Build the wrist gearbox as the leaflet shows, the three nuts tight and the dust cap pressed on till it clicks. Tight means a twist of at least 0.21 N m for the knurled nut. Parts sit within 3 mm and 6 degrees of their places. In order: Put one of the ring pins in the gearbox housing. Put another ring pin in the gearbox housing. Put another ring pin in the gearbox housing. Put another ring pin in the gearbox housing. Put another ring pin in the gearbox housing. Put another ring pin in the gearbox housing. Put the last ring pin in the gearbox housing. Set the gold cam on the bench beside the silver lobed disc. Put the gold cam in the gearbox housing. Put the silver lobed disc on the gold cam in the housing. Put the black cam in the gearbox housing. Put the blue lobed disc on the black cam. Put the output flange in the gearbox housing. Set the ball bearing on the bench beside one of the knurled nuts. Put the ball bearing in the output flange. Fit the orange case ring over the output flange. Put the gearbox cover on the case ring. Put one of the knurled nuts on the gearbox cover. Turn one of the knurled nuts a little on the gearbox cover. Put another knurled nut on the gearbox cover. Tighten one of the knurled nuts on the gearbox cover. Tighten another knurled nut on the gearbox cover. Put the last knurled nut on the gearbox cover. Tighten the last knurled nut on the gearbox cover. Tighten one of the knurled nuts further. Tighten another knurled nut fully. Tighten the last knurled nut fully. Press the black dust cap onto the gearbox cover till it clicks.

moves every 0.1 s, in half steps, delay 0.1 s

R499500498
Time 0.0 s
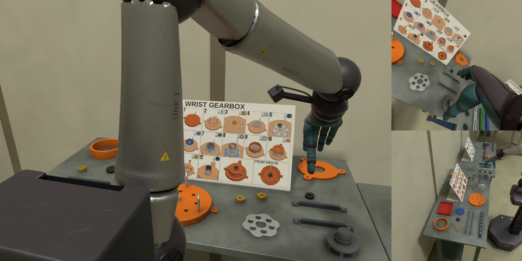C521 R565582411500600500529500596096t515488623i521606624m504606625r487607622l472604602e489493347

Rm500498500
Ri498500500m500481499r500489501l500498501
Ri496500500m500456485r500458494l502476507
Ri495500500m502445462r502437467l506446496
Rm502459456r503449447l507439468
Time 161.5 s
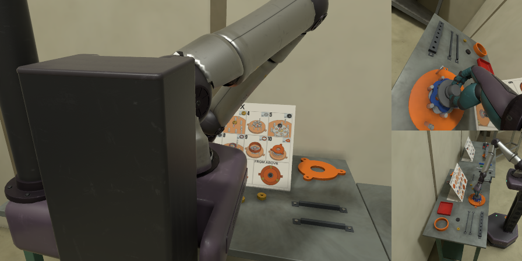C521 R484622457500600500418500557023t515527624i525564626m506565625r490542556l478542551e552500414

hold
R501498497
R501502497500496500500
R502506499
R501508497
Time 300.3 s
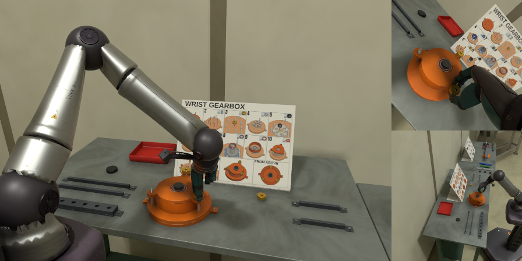C521 R500626443500600500505500600020t516528624i524564625m506564625r491539559l479539553e438520431

Rt500498500i500502500m499502500r500500502
R498498496500510500500t501497500i500504500m500503500
R501498497500452500500
R502498499500404500500m500501500e576524507
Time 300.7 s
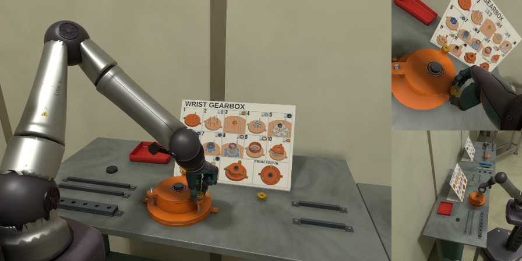C521 R499626443500600500537500593027t515525624i524567625m506567625r491539560l479539554e427517430

R501500497500374500500m500502500r500500501l501500501
R500500496500360500500r500500502l500500502
R500500496500354500500
R500498496501354502500
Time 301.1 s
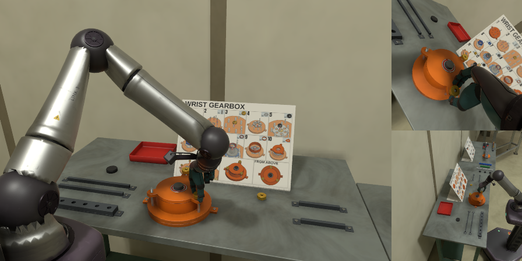C521 R500626443501600500460501592030t516524624i524568625m506569625r491539562l479539556e443523432

R498498496499352503500r500500501l500500501
R498498496499354503500i500501500r500500501l501500501
R498500496499354503500r499500502l500500502
R501500497499354503500m500501500
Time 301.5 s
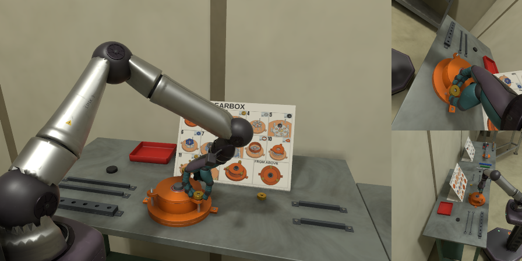C521 R499626443501600500409501541030t516524624i524569625m506569625r491539563l479539557e450529434

R499500498499366503500t499504500i500497500m500495500r499501503l500500502
R500498500498388501500m500495500r500501502
Rt500504500
R499498498500490500500t500499500i500497501m501500500
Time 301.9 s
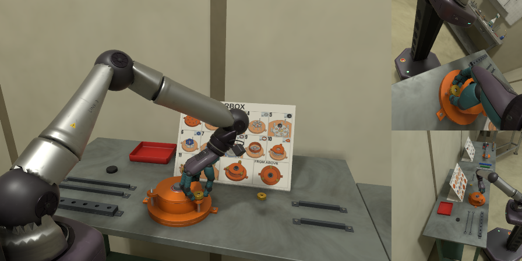C521 R499626443500600500406500466025t515526624i524566625m506566625r490540566l479539559e448534439

R499500498500548500500i500497501m500501500
R498500496500596500500i500496500
R501500497500626500500t500505499i499497499m500497499
R499498498500640500500t501514497i499494498m500493498r500500498l500500498
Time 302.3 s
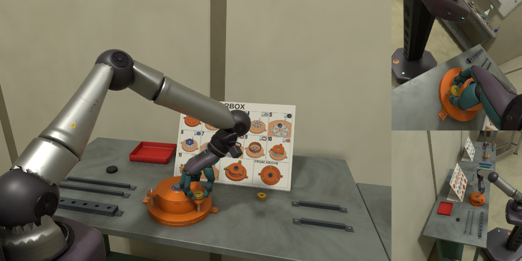C521 R499626442500600500400500497025t515525624i524564626m506566625r490540566l479539559e450534437

R500498500502644499500t502519495i498492497m500491497r500500497l501500497e488464479
R500498500502646499500t503519494i498491497m499490496
R500498500502646499500r500500497l501501497
R500498500502646499500r500500497
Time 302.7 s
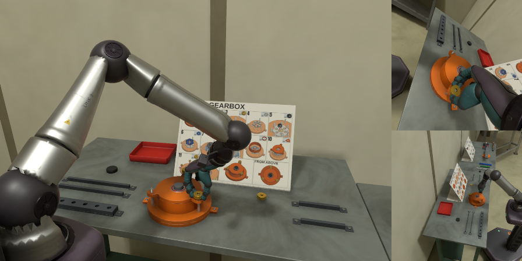C521 R499626443501600499430501571021t514528624i524563625m506565625r490540563l479539557e449528434

R500498500502646499500l500500498e420454488
R501498497502646499500t503520494i498491497r500500497l500500498
R501498497502634499500t501510498i499495499m500496499r500500499l500500499
R501496497502612499500t500501500i500501500m500501500r500500501l500500501
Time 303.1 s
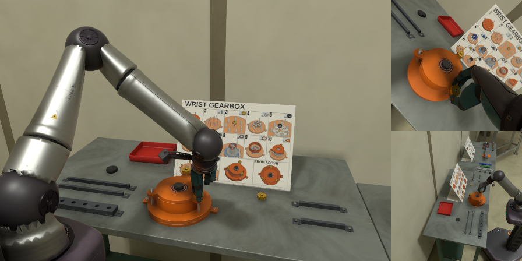C521 R499626443500600500506500600021t514527624i524563625m506564625r490540560l479540554e437521432

R500496496500578500500t500498500i500502500m500502500e428486495
R500498496499544498500t501497500i500503500m500503500
R498498496499518498500i500502500
hold
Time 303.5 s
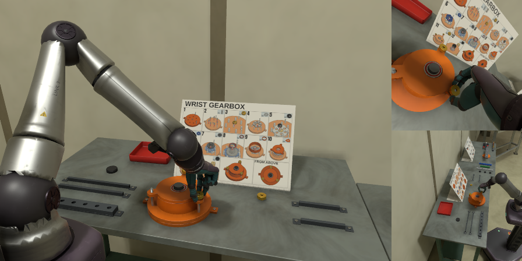C521 R499626443500600500547500588027t514524624i524566625m506567625r490540561l479540555e425517430

R499500498t500501500
hold
R500500500500496500500
R499500498500476500500
R501500497500450500500i500502500m500502500r500500502l500500502
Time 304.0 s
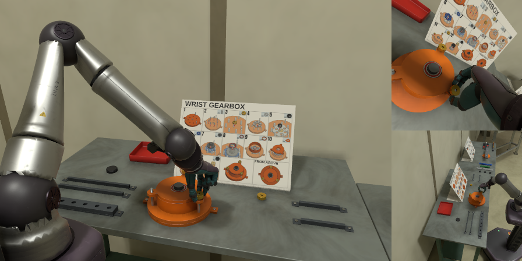C521 R499626443500600500548500588027t514525624i524567625m506567625r490540561l479540555e424517431

R501500497500414500500t500499500
R502498499500384500500r500500502
R501498497501364502500t501499500r500500502l500500502e600540512
R500498496501356502500
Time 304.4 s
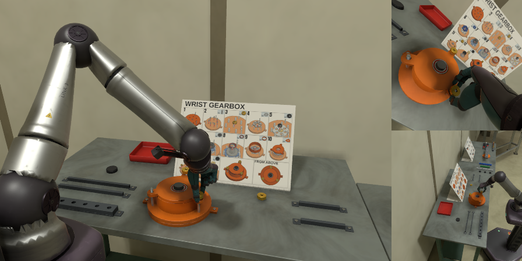C521 R499626443501600499509500600030t514524624i524569625m506569625r490540563l478540557e434519431

R500500496499354503500
R500500496499354503500r500500501
R500500496499354503500
R500498496499354503500m501500500l501499501
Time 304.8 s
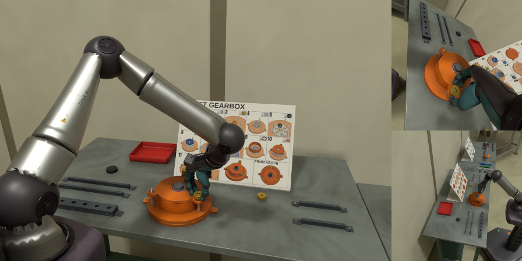C521 R499626443501600500426501567030t515524624i524569625m506569625r490540565l478540558e449529434

R499498498501354502500i500501500
R499498498499358503500t500504500i500496500m500496500r500500501
R499500498499378503500
R500498500498408501500i500495500m500495500
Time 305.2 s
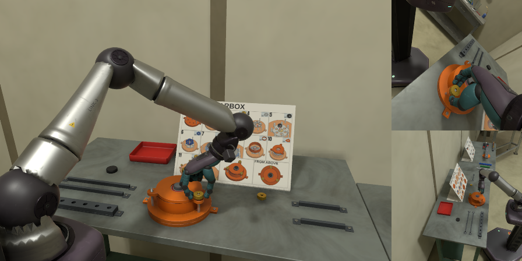C521 R499626442500600501400500491027t515525624i524567625m506567625r490540566l479539559e449534438

R500500500500464500500t500498500i500495500m500495500
R499498498500518500500i500495500m500501500
R499500498500574500500t500506499i499498499m500498499
R501500497500612500500t501518496i498493498m500493497r500501498l500501498
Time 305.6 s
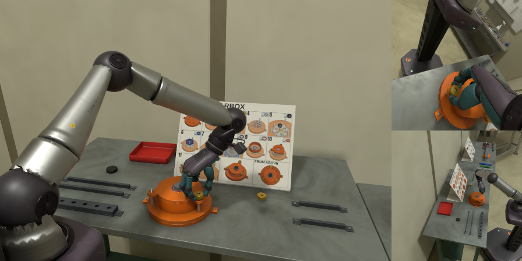C521 R499626443500600500405500469025t515524624i524564626m506565626r490540566l479539559e448535439

R500500500500636500500t502525492i498490496m500488495r500500497l500500497
R500498500500644500500t503519495i498491497m500490496l501500497
R500498500502646499500t505521494i498489497m499489496r500500497l501500497
R500498500502646499500i498490497r500500497
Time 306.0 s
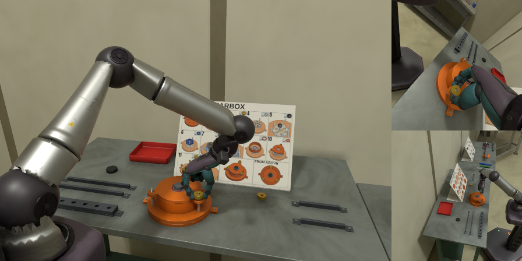C521 R499626442500600500411501546021t513528624i524563625m507565625r491540563l479539556e450529434

R500498500502646499500t505521493i498489496l500500498e443454486
R500498500502646499500t504523492m500489495r500500497l500500498
R500498500502646499500t504524492i497489496l500500498
R501498497502642499500t503520494i498491497m500491496
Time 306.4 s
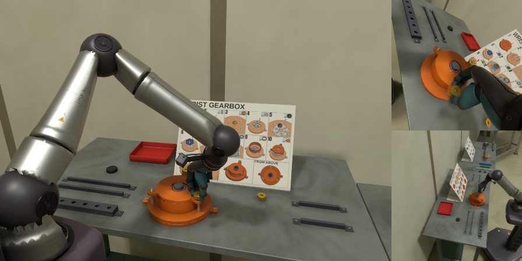C521 R499626443500600500465501594021t514527624i524563625m506564625r491540560l479539554e443524432

R501498497502624499500t502507498i499497499m499497499r500500501l500500501e403470494
R500498496500598500500t502499500i501502500m499501500r500500502
R500498496500560500500t504497500i500504500m499504500
R500498496500530500500t503497500i500504500m500504500
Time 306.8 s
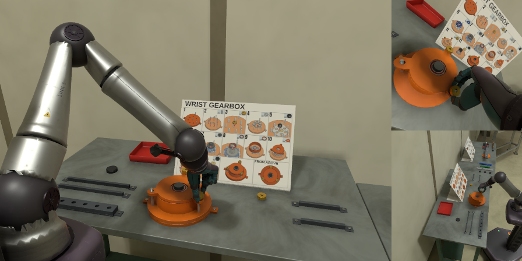C521 R499626443500600500536500593023t511526624i525564625m506565625r491540560l479539554e428518431

hold
Ri500502500
Rt501500500i500502500r500500502l500500502
Rm500501500l500500504
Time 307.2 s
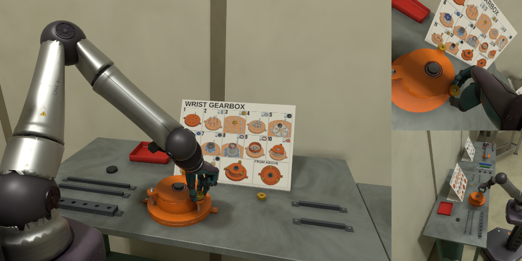C521 R499626443500600500548500588030t514524624i525568625m506569625r491540561l479539554e424517431

R499500498499488498500i499501501
R499500498500470500500r499500502
R501500497500442500500l500500502
R502500499500414500500t500500501r500500502e571520507
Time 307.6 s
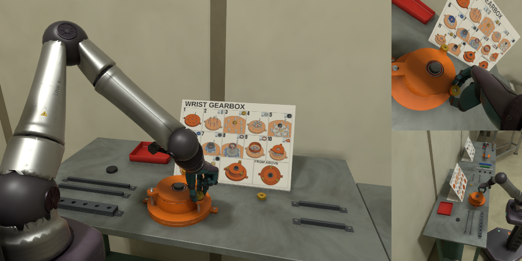C521 R499626443500600500535500594031t515524624i524569626m506570625r490540564l479539559e428518431

R502500499500394500500
R499500498500382500500i500501499r500501502
R498500496501378502500
R499500494501378502500
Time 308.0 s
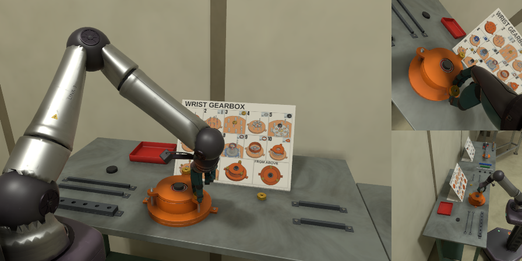C521 R499626443501600500481501598031t515523625i523569625m506570625r490540566l479539560e438521432

R500500496501378502500
R500500496501378502500i500500501e546548519
R499500498499388503500
R499498498499406503500
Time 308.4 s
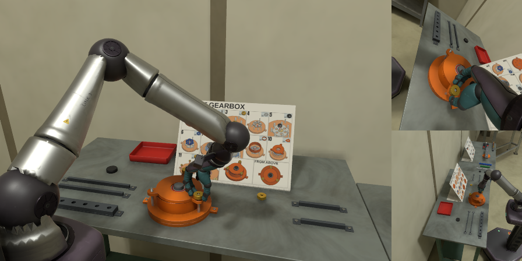C521 R499626443501600501422500563031t515524625i523570625m506570625r490540566l478539560e448527433

R499498498498426501500
R499498498500440500500
R499498498500456500500
hold
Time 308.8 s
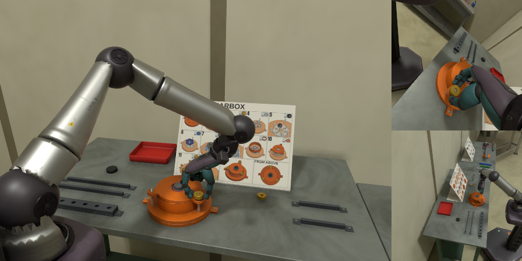C521 R499626442500600500403500524031t515524625i523570626m506570625r490540566l478539560e451532436

hold
hold
Rt500506500i500494500m500496501
hold
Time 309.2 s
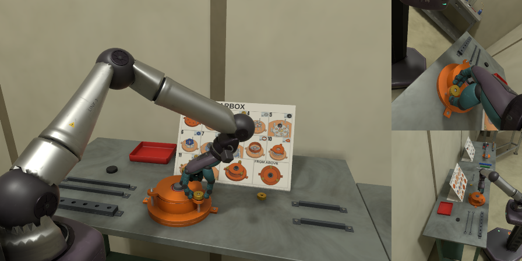C521 R499626443500600500401500517029t515525625i523569626m506569625r490540566l478539560e451533436

Rt500506499i500494499m500495500
Rt500501499i500498499m500494499
Rt500502499m500499499
Rt501515496i499492498m500494497r500500499l500500499
Rt503529490i498486496m500489495r500500497l501500497
Rt504537485i497482494m500484493
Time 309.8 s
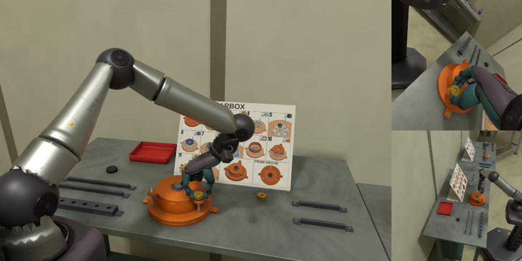C521 R499626443500600500401500517022t515527624i524564625m506565625r490540566l478539559e451533436

Rr500500497
Rm499484493r500500497l501500498
Ri498482494l500500498
Rt505535485r500500497l500500498
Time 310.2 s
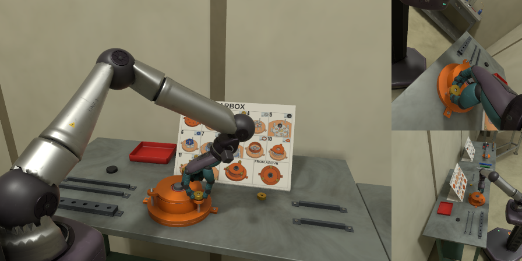C521 R500626443500600500401500517020t514529624i523564625m506564625r490540562l479539556e451533436

Rr500500497l500500498
hold
R499498498500502500500r500501497l500501498
R499498498500514500500
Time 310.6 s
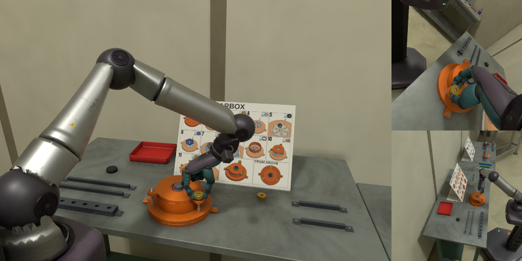C521 R500626443500600500401500517020t514529624i525563625m506564625r490540559l479539554e451533436

R499498498500530500500
R497498499500540500500t506535485r499501499l500501499
R498498501502542499500
R498498501502540499500
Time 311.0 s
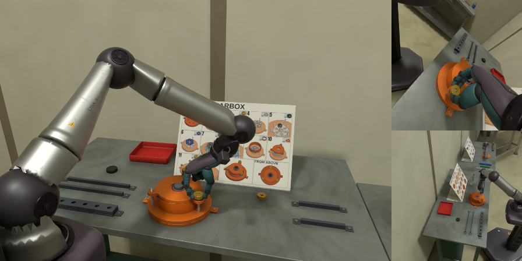C521 R500626442500600500405500532019t512529624i525563625m506565625r490541557l478541552e451532435

R500498500500536500500t510535485r500502499l500501499
R500498500500530500500
R500498500500526500500
R498498501502520499500t513535485i495483493
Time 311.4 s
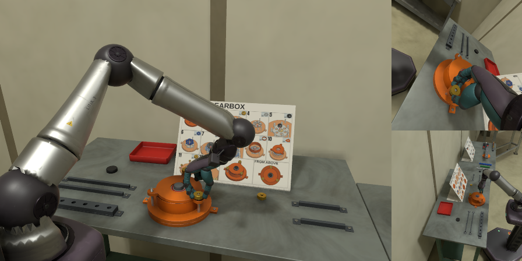C521 R500626442500600500412500548019t510529624i526563625m506565625r490543556l478542551e450531435

R497498499499514498500
R499498498499510498500t514535485i495482493
R499498498500508500500
R499498498500508500500t515535485
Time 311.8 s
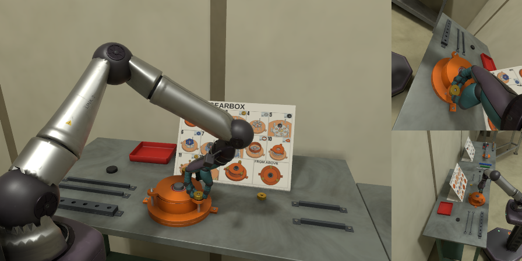C521 R500626443500600500417500556019t510529624i525563625m506563625r490543556l478542551e450529434

R499498498500510500500
R499498498500514500500t516536484
R499498498502518499500
R499498498502520499500t510536484
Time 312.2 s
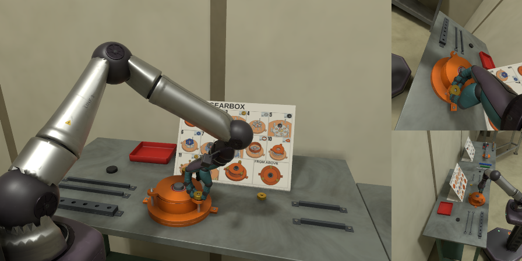C521 R499626443500600500420500560019t515529624i524563625m505564625r490543556l478542551e450529434

R500498500500520500500
R500498500500518500500
R500498500500514500500
R499500498500498500500
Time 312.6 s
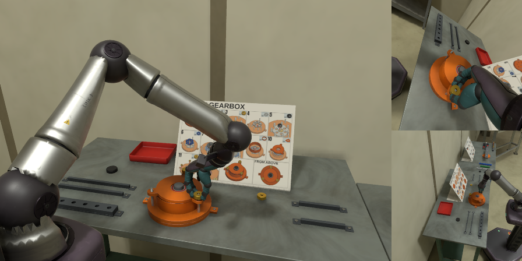C521 R499626442500600500426500568020t515529624i524563625m506564625r490543556l478542551e449528434

hold
hold
hold
hold
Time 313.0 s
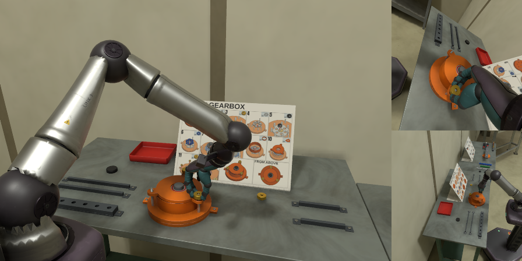C521 R499626442500600500425500567020t515529624i524563625m506564625r490543556l478542551e449528434

Rt508526491i497487496m500489496
Rt502508498i499496499m500497499
Rt500499500i500501500m500501500
Rt500497500i500503500m500503500
Rt501494500i500505500m500505500
Rt501493500i499508500m500509500r500500503l500500503
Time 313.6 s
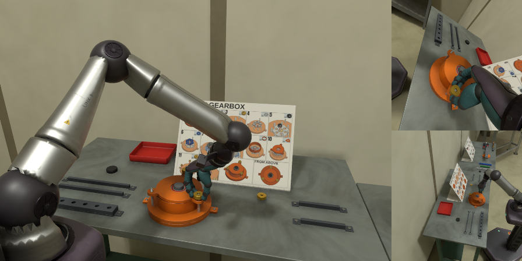C521 R499626443500600500425500567025t514526624i524566626m506567625r490543556l478542551e449528434

R499498498t501495500i499508500m500504500r500498506l501498505
Rt500499500i499507500r500496505l501497506
Rt500501500m501499500r500498505l500499503
Ri500499500r500501503l500500502
